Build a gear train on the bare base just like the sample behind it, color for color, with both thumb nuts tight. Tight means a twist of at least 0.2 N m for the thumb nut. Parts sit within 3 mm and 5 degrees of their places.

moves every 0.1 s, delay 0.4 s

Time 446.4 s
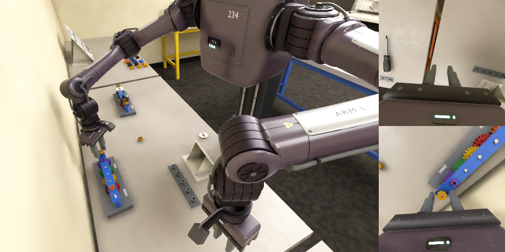C537 R409659409500600499479499402038e439567473 L520628305500600500440500580028e590537309

hold
R500499501500500500496
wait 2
R501500501500500500496
hold
R501499501500500501496
hold
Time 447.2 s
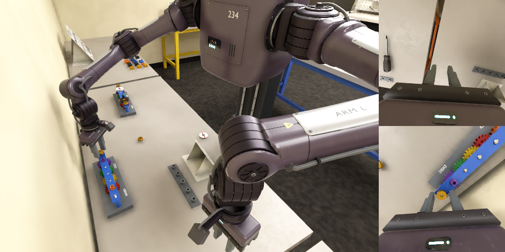C537 R409659409501600499479499402034e439567473 L520628305500600500440500580028e590537309

R501499502500500500496
hold
R501500501500500500496
hold
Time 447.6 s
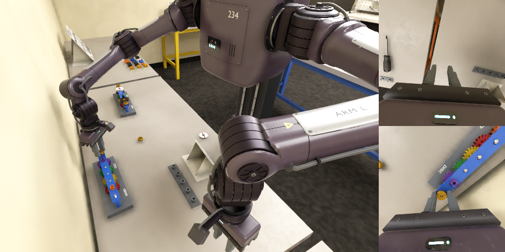C537 R409659408500600499479499402026e439567473 L520628305500600500440500580028e590537309

R501500501500500500496
hold
hold
hold
R501499501
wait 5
